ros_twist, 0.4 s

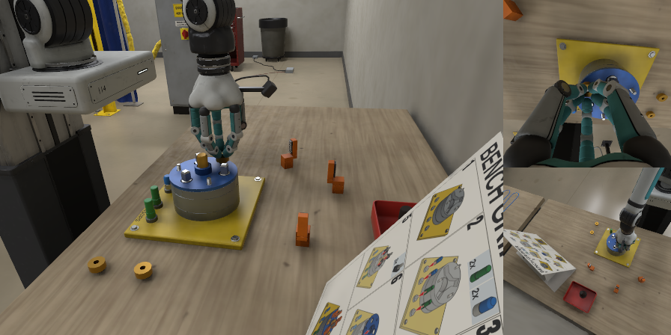R 434 -96 115, 0 0 -100, -76 -65 0, 14, tips 0 -14 147, 15 -5 147, 9 12 147, -10 13 148, -12 -4 146. Base. Camera 626 -697 392, -19 87 -46, 98 20 -4

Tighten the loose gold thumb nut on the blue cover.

twist: {linear: {x: 0.001, y: 0.000, z: 0.000}, angular: {x: 0.00, y: 0.00, z: 1.95}}
gripper: {position: 0.012}
thumb: {thumb_x: 0.000, thumb_y: 0.000, thumb_z: 0.000}
index: {index_x: 0.000, index_y: 0.000, index_z: 0.000}
middle: {middle_x: 0.000, middle_y: 0.000, middle_z: 0.000}
ring: {ring_x: 0.000, ring_y: 0.000, ring_z: 0.000}
little: {little_x: 0.000, little_y: 0.000, little_z: 0.000}
cmd_vel: {linear: {x: 0.000, y: 0.000}, angular: {z: 0.000}}
